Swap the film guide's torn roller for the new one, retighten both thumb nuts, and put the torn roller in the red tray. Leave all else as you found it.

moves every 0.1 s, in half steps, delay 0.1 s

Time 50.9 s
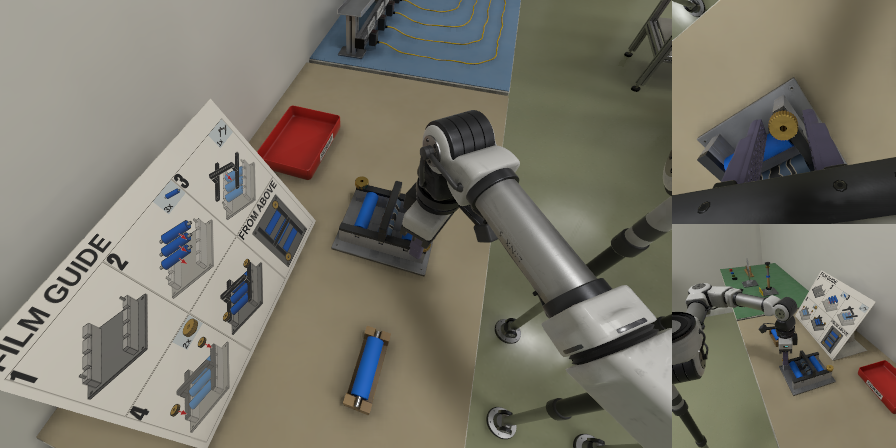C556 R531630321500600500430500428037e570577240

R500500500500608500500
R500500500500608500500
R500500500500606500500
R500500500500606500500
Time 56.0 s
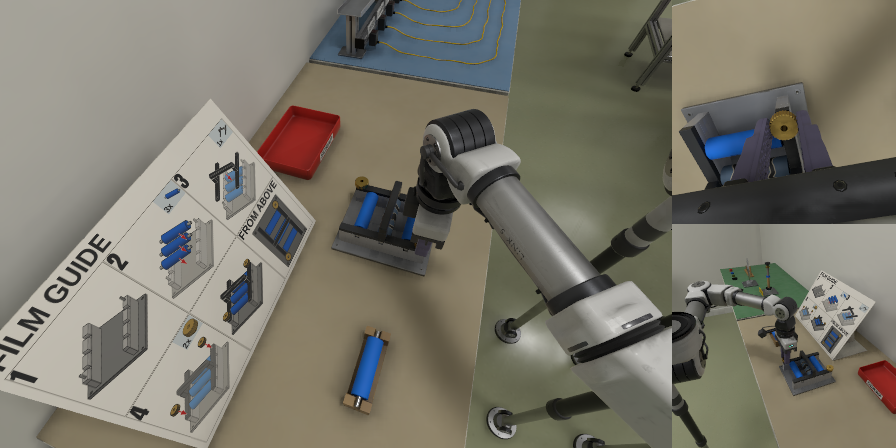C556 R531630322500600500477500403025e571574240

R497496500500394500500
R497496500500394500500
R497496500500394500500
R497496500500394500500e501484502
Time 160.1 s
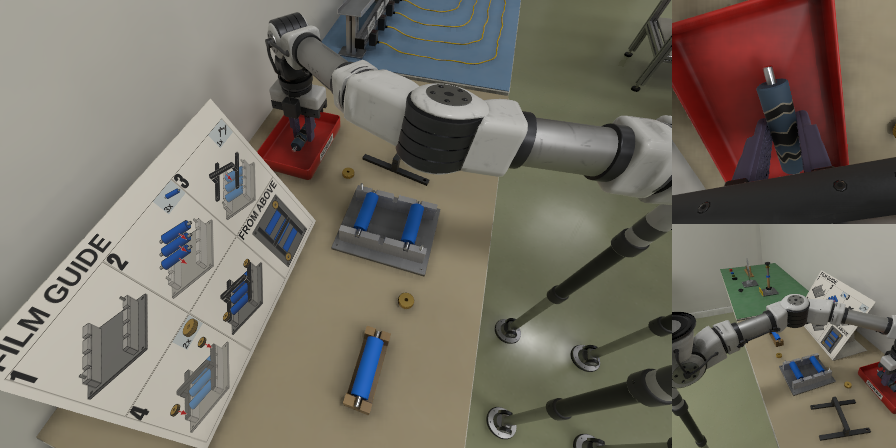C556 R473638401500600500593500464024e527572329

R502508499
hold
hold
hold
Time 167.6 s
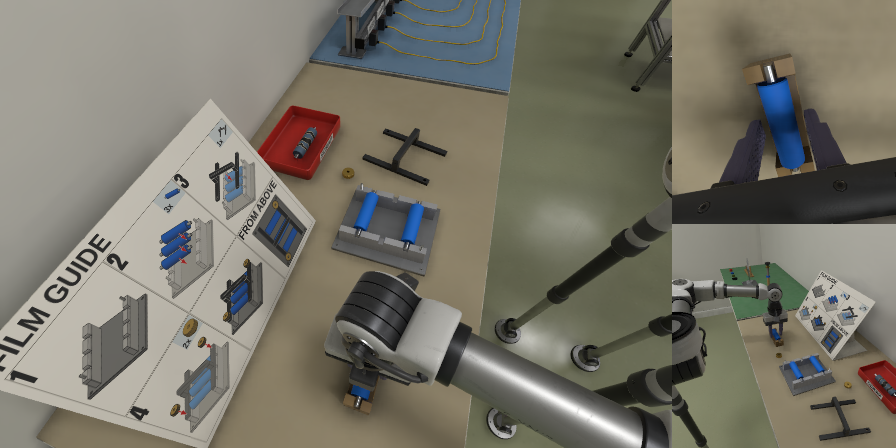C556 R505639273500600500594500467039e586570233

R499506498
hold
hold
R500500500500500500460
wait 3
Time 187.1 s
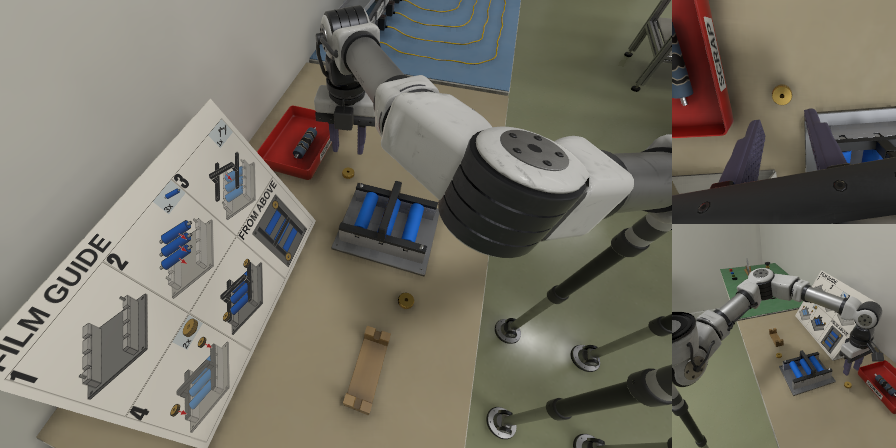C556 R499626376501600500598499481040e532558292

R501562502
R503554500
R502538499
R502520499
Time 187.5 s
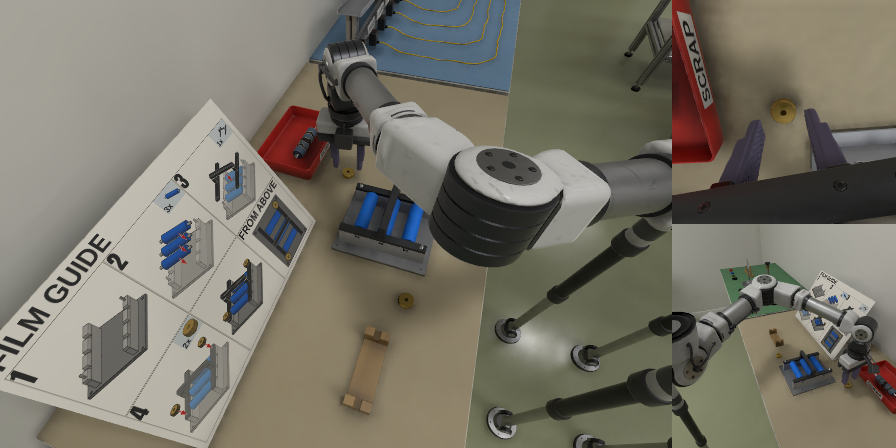C556 R499637376501600500598499481040e531564293

hold
hold
hold
R500504500
R498510501
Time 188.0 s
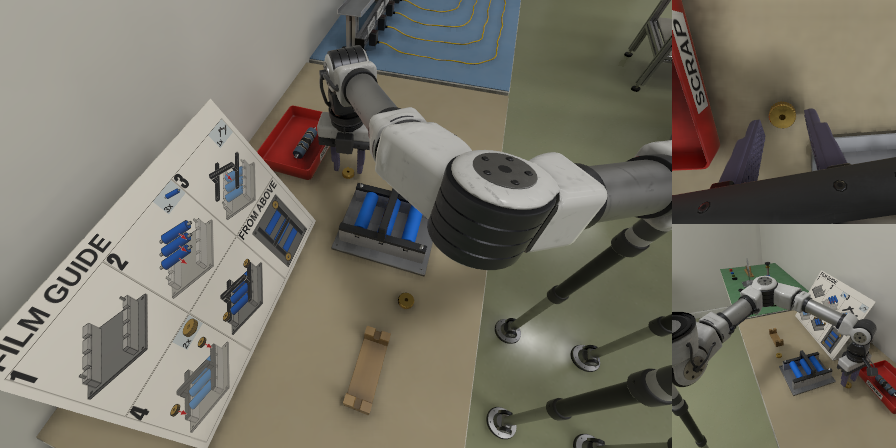C556 R499639376500600500598500481040e531565293

R498518501
R498522501
R500520503
R500516503
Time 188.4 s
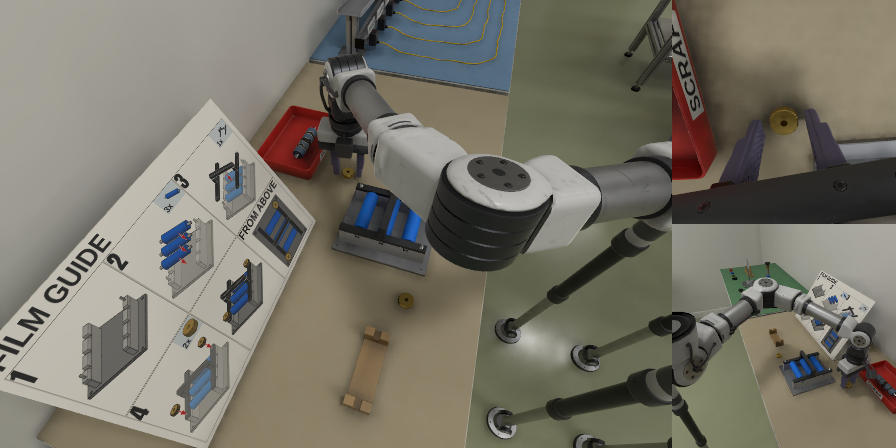C556 R499643376500600500598500481040e530567293

hold
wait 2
R500500500500500500460
hold
hold
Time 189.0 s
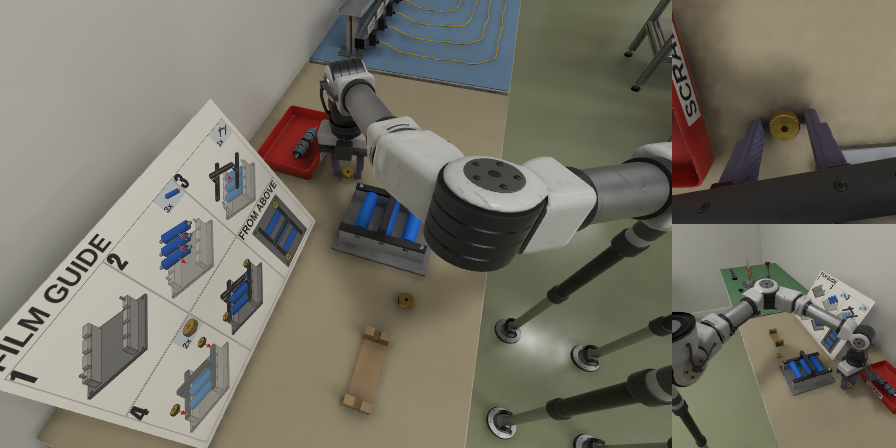C556 R499644377500600500598500481040e530568294

hold
hold
hold
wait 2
R501488502
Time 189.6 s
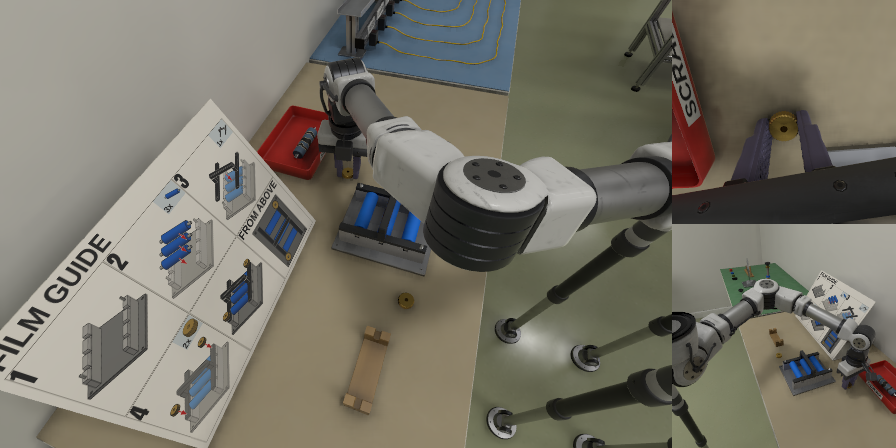C556 R499644377501600500598499481025e530568294

R501474502
R501456502e503484497
R503446500e505480496
R500442500
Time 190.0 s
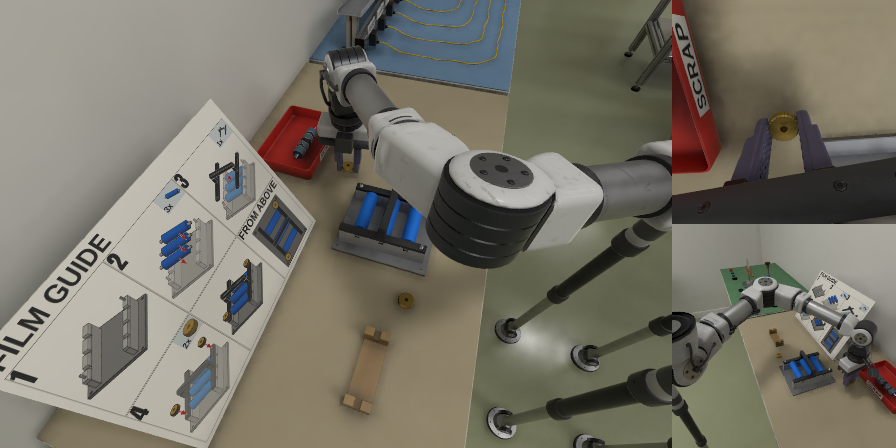C556 R499638377500600500598500481025e530566293

R500442497
R502446490500498500500
R509452479498496501500
R514468464500494500500
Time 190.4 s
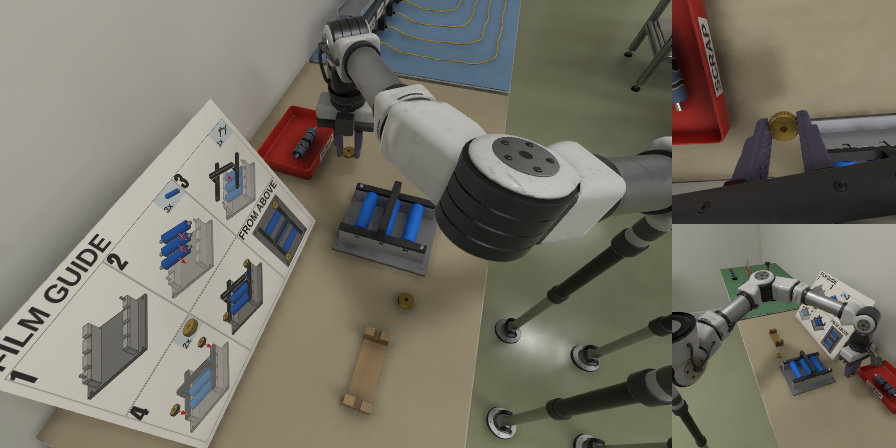C556 R499627376500600500598500482025e532560292

R518484450500492500500
R520494444500490500500
R520498444500490500500
R519506448500490500500
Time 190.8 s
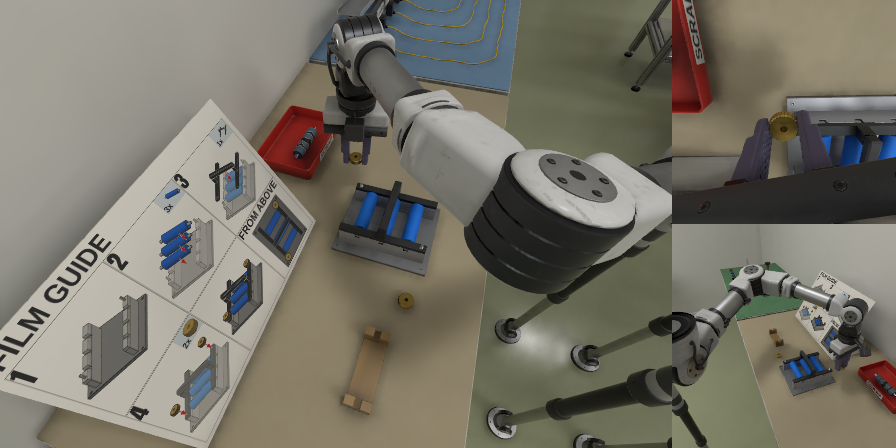C556 R503623366499600500599501488025e536557283

R517516455499492498500
R511524473
R504526489
R500518500
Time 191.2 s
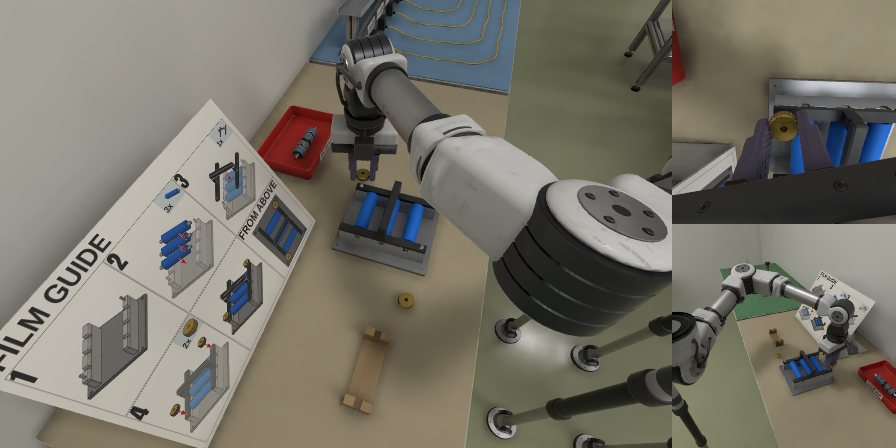C556 R506627358500600500600500493025e540557275

hold
hold
hold
R497504497
R495506497
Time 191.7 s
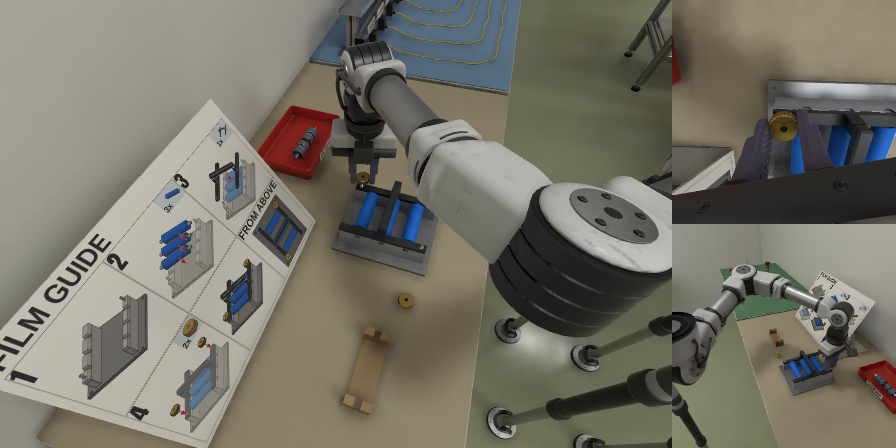C556 R506628358500600500600500492025e540558276

hold
hold
hold
R500502500
hold
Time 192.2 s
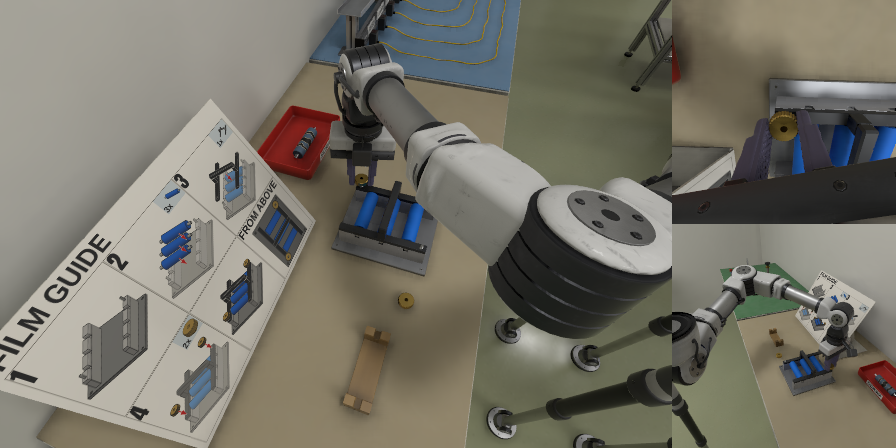C556 R505629358500600500600500492025e539558275

R502504499
R500504500
R500504500
hold
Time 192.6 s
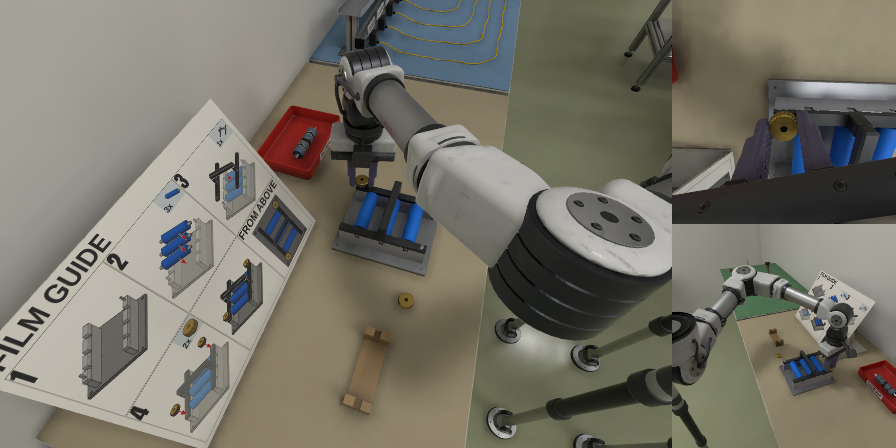C556 R506630358500600500600500492025e540558275

R498504501
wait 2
R500504500501516502500
R500504500501536502500
R498504501500560500500e496520498
R498504501500578500500
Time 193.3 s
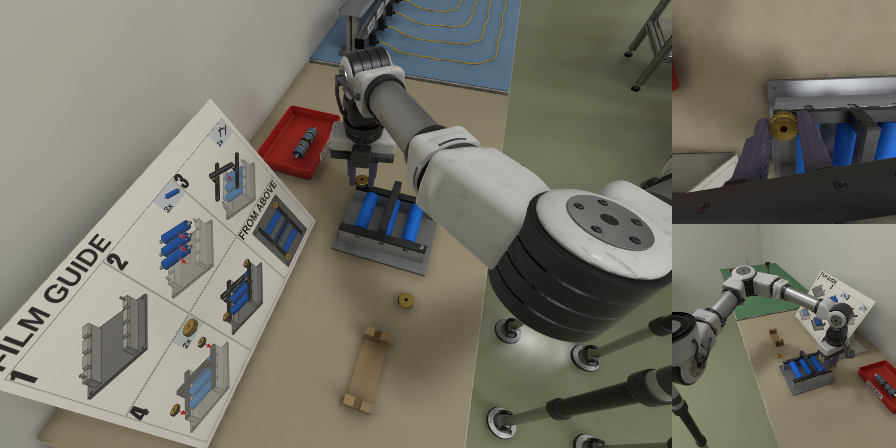C556 R506630358500600500598500481025e539559275

R498504501500588500500
R498504501500590500500
R498506501500590500500
R498506501500590500500
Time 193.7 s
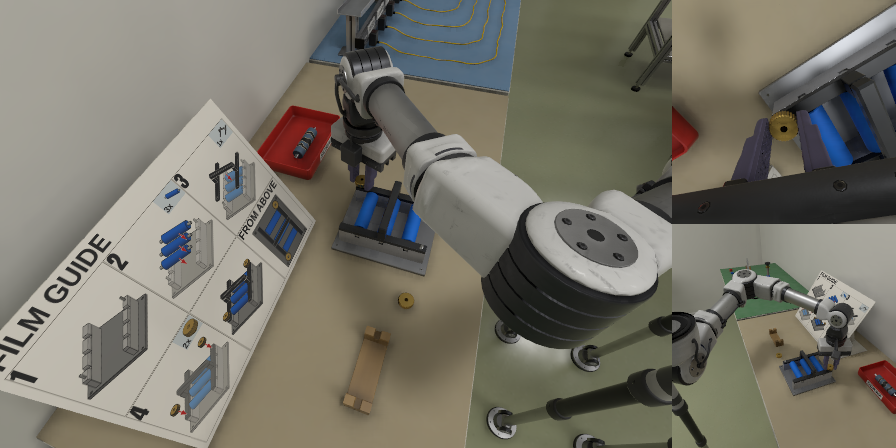C556 R506630358500600500572500431025e539562274

R500506500500590500500
R501504502500590500500
R501504502500590500500
R501504502500590500500
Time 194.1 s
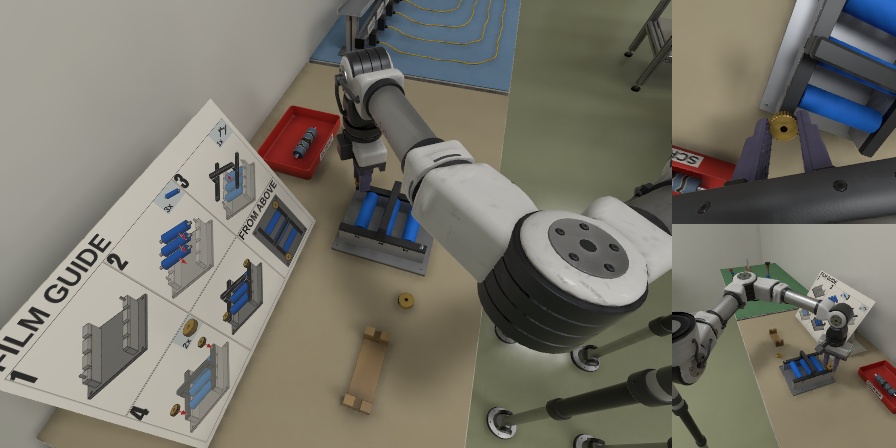C556 R505630358500600500518500402025e539565274

R501504502500590500500
R500504500500590500500e497520500
R500504500500590500500
R500504500500590500500
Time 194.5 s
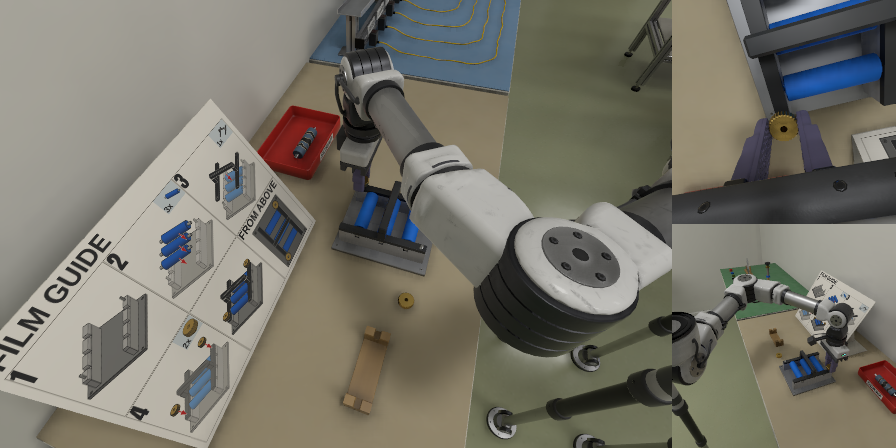C556 R506630358500600500458500409025e538567274

R501504502500590500500
R501504502500590500500
R501506502500590500500
R500506500500590500500
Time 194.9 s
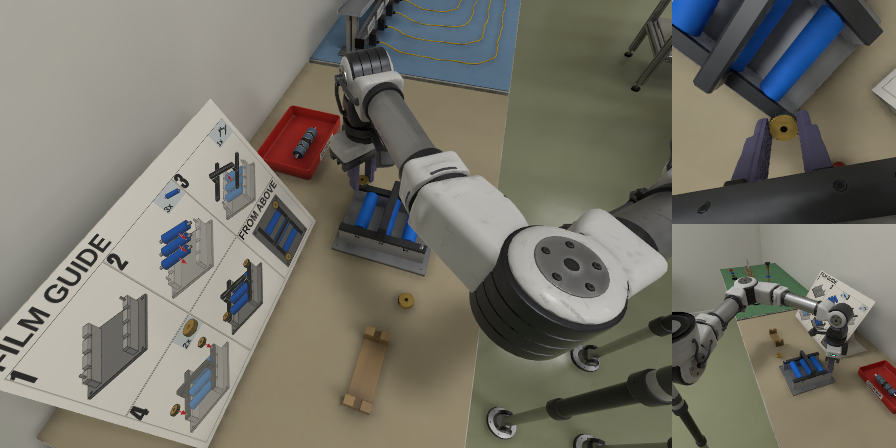C556 R506630358500600500413500451025e538569274

R500506500500590500500
R500506500500590500500
R500506500500590500500
R500506500500590500500
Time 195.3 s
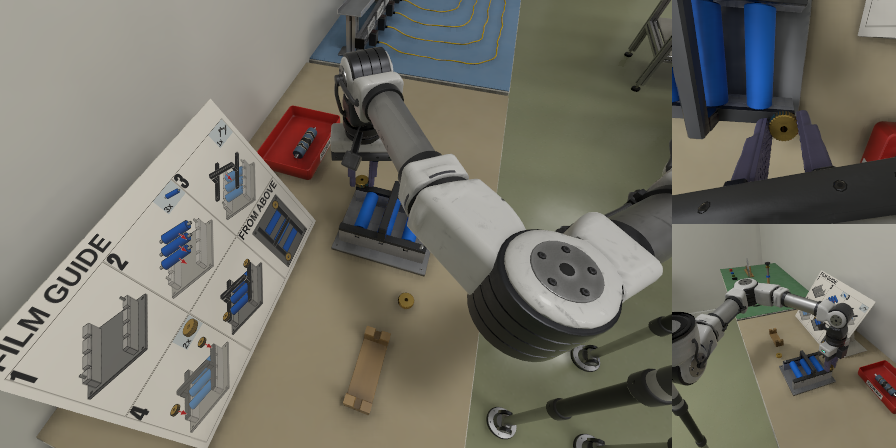C556 R506630358500600500401500512025e538571274

R500506500500590500500
R499506498500590500500
R499504498500590500500
R497504500500590500500e498514501
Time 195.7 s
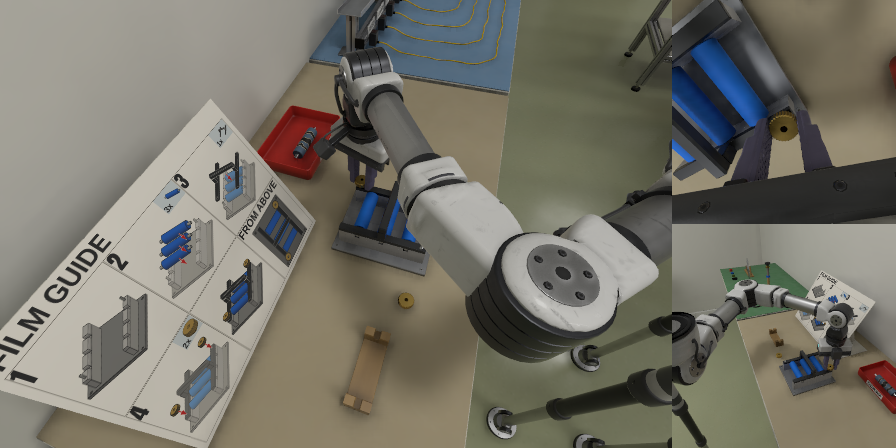C556 R506630358500600500426500568025e538572274

R498506501500590500500
R498506501500590500500
R498506501500590500500
R498506501500590500500
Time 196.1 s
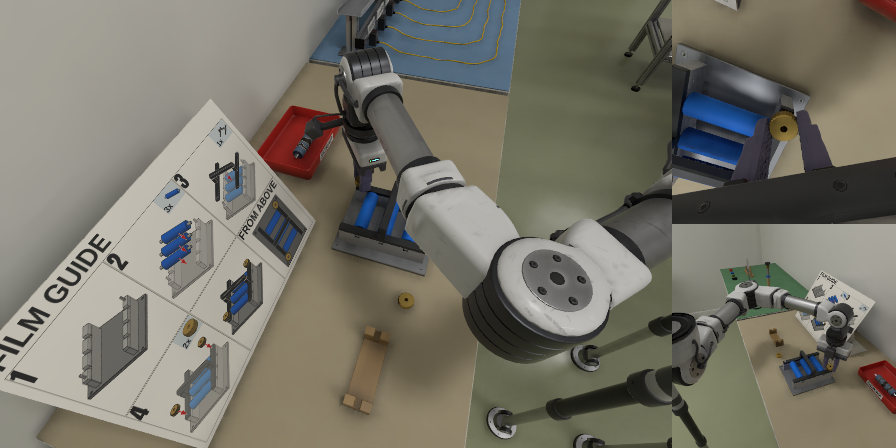C556 R506630358500600500480500598025e538574274

R498506501501590502500
R498506501501590502500
R497506500500590500500
R497506500500586500500
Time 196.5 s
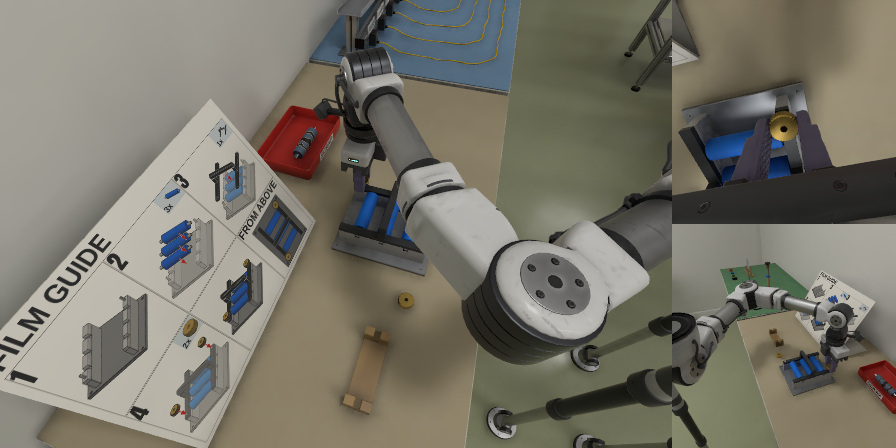C556 R506630358500600500541500591025e538575274

R498506501500572500500
R498506501500554500500
R498506501500530500500
R498506501500512500500
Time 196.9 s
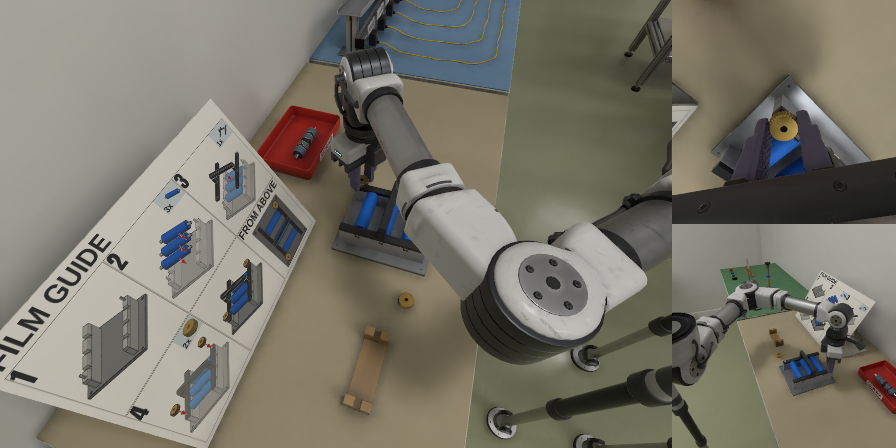C556 R506630358500600500580500560025e538575274

hold
hold
R498506501500500500515
R498506501500500500511
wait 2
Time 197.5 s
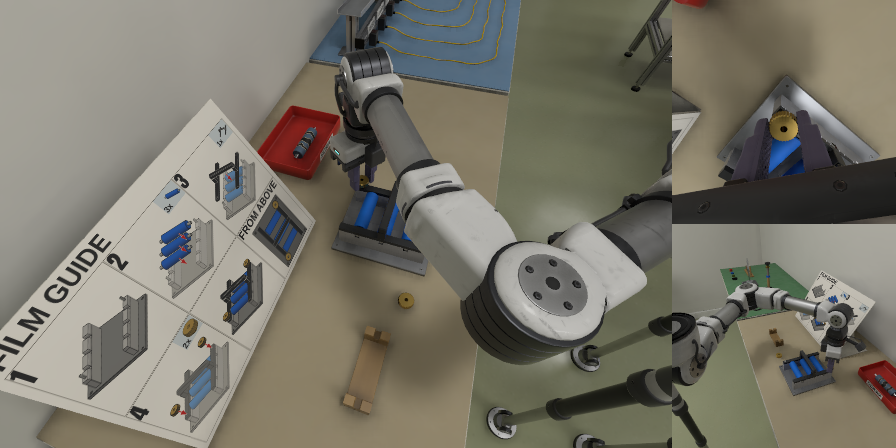C556 R506630358500600500583500556025e538575274

hold
hold
R500500500500498500500
R500500500500480500500
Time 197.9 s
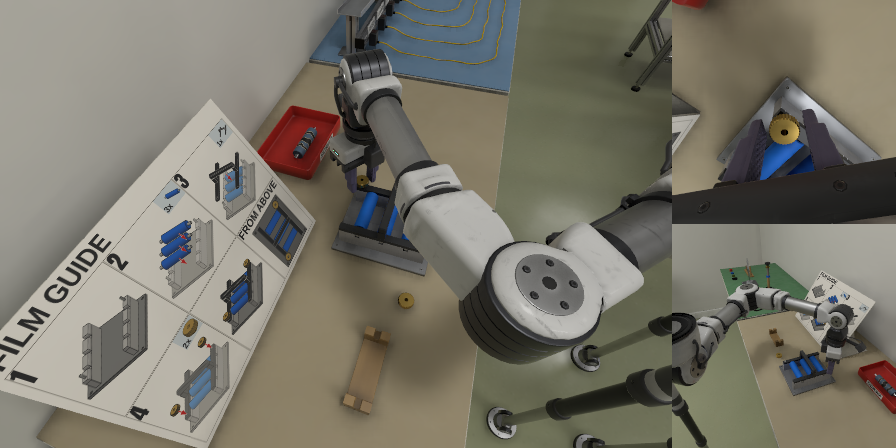C556 R506631358500600500583500556036e538576274

R500500500500456500500
R502498499500428500500e500500500
R500500500500408500500
R500500500500396500500
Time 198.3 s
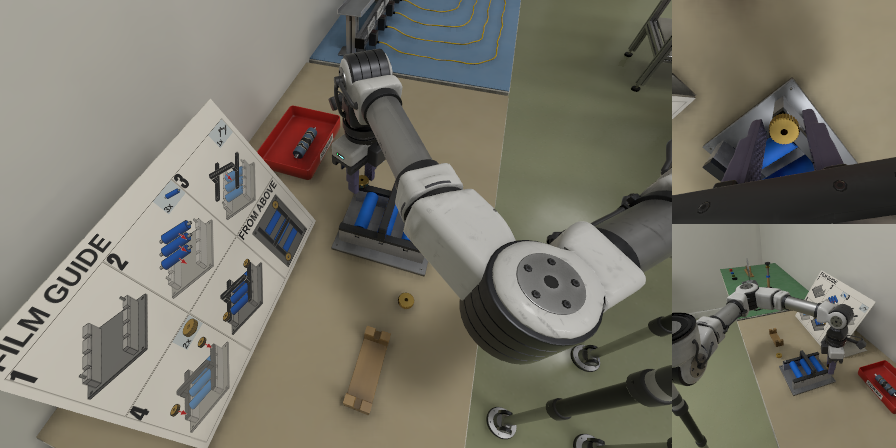C556 R506631358500600500564500577036e538575274

R500500500500394500500
R500498500500394500500
R500500500500394500500
R498500501500394500500e500498500
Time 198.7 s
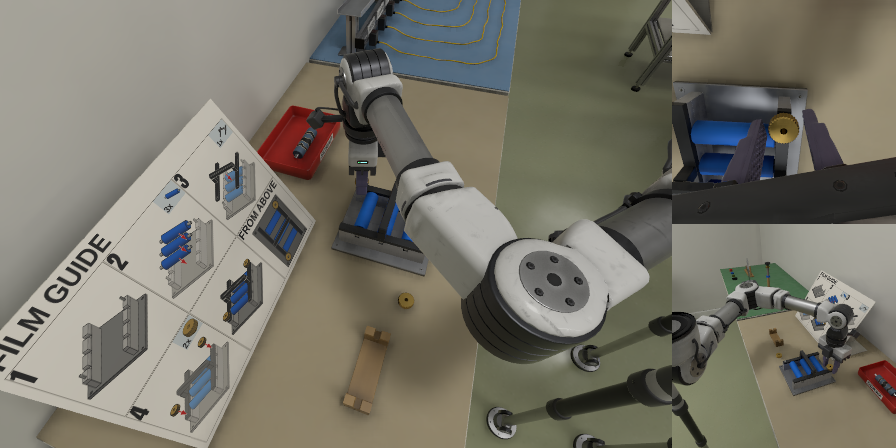C556 R506631358500600500496500600036e538574274

R500500500500394500500
R500500500500394500500
R500500500500394500500
R500500500500394500500
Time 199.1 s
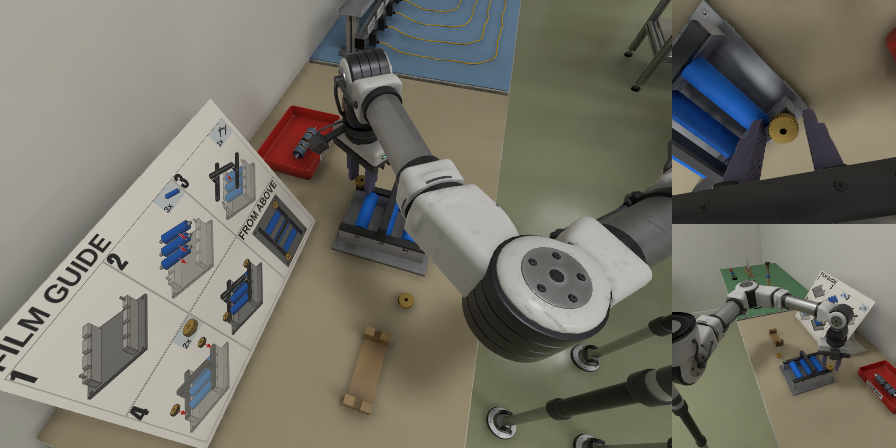C556 R506631358500600500429500570036e538573274

R500500500500392500500
R500502500500392500500
R500502500500394500500e500500500
R500500500500394500500
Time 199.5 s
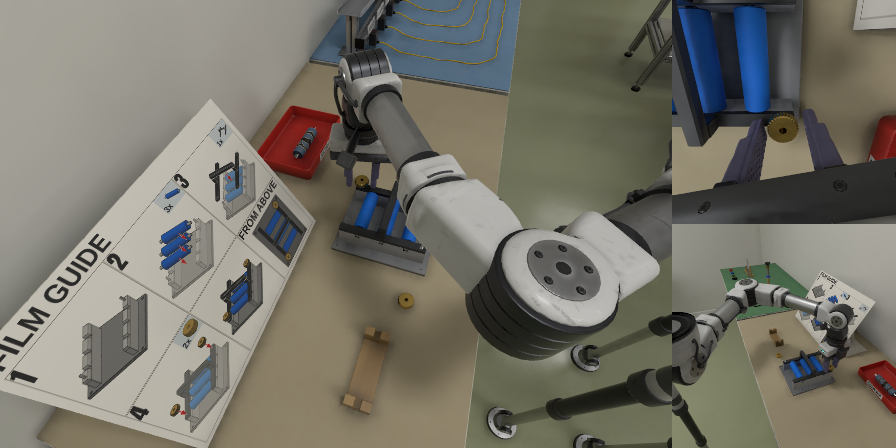C556 R505631358500600500400500502036e538570274

R500498500501394502500
R500498500501394502500
R502500499500394500500
R500500500499394498500
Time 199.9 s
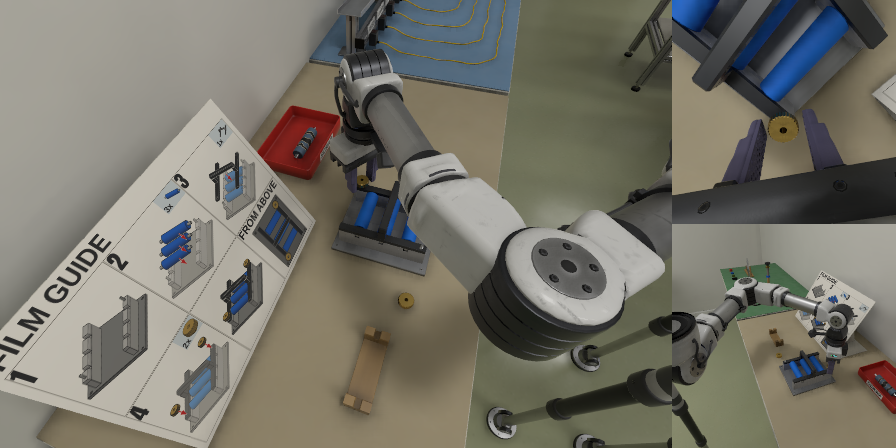C556 R505631358500600500425500434036e538569274

R500500500500394500500
R500500500500394500500
R499500498500394500500
R500500500500394500500e500494503
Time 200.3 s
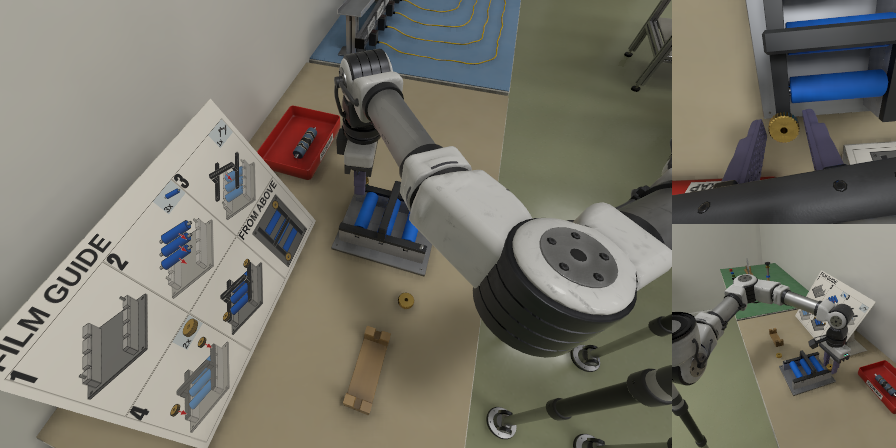C556 R505631358500600500490500401036e539566274

R500500500500394500500
R500500500500394500500
R500498500500394500500
R501498502500394500500
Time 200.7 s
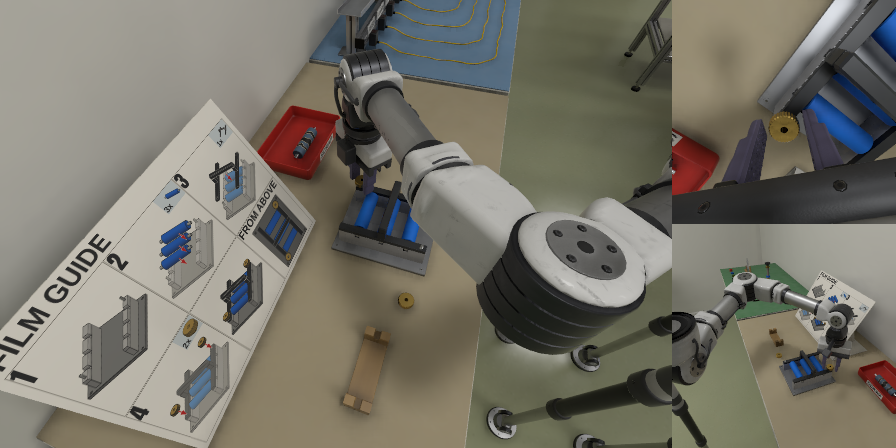C556 R505631358500600500560500420036e539564274

R501500502500396500500
R500500500500414500500
R502500499500438500500
R500500500500466500500
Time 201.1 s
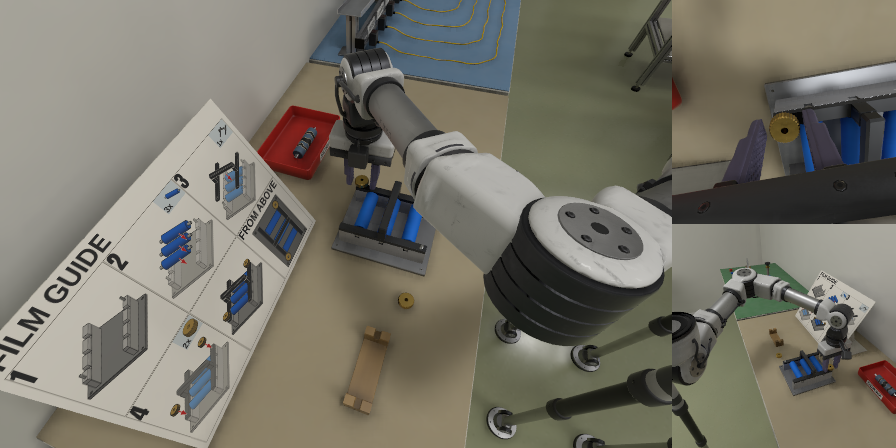C556 R506630358500600500598500478036e539560275

hold
R499500498500498500500
hold
R500500500500500500463
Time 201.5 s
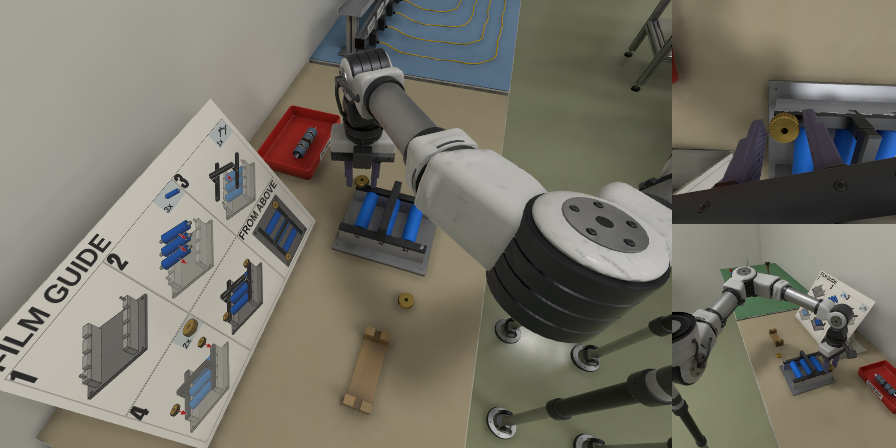C556 R506630358500600500600500493036e539559275

hold
hold
hold
hold
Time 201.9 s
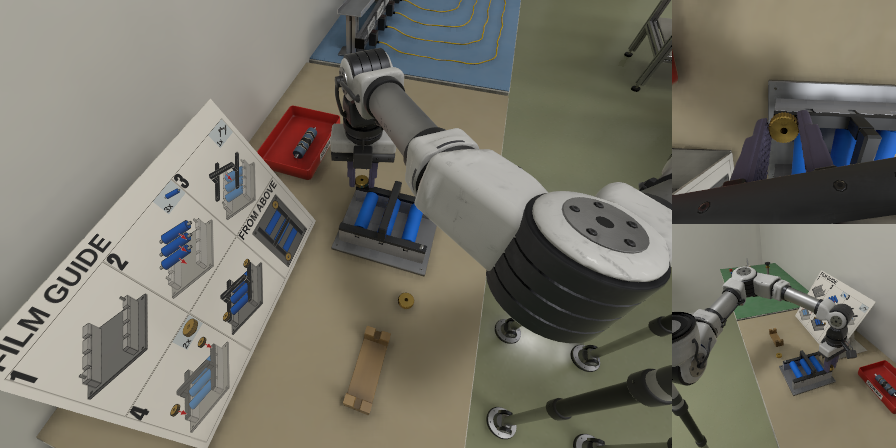C556 R506630358500600500600500493026e539559275

hold
R500500500500504500500
R500500500500520500500
R500500500500544500500
R499500498500572500500
